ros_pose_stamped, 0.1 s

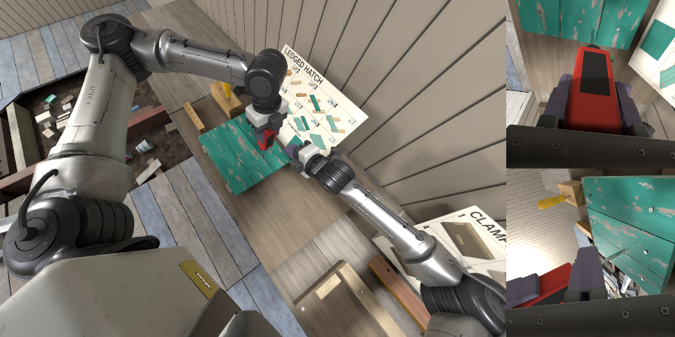R 487 122 217, 24 85 -48, -13 -46 -88, 0. L 443 194 292, -3 -13 -99, 96 -26 0, 42. Base. Head 41 68. Camera 203 38 708, 28 25 -93, 66 -75 0
right_pose: {position: {x: 0.4872, y: 0.1221, z: 0.2169}, orientation: {x: -0.851, y: 0.116, z: -0.069, w: 0.507}}
right_gripper: {position: 0.0000}
left_pose: {position: {x: 0.4426, y: 0.1938, z: 0.2915}, orientation: {x: 0.793, y: 0.605, z: -0.052, w: 0.041}}
left_gripper: {position: 0.0418}
base: {forward: 0.0000, left: 0.0000, turn_left: 0.000}
head: {pan: 0.719, tilt: 1.183}

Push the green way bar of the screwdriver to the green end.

right_pose: {position: {x: 0.4960, y: 0.1614, z: 0.2169}, orientation: {x: -0.851, y: 0.117, z: -0.072, w: 0.508}}
left_pose: {position: {x: 0.4424, y: 0.1943, z: 0.2923}, orientation: {x: 0.793, y: 0.605, z: -0.052, w: 0.042}}
left_gripper: {position: 0.0305}
base: {forward: 0.0001, left: 0.0000, turn_left: 0.000}
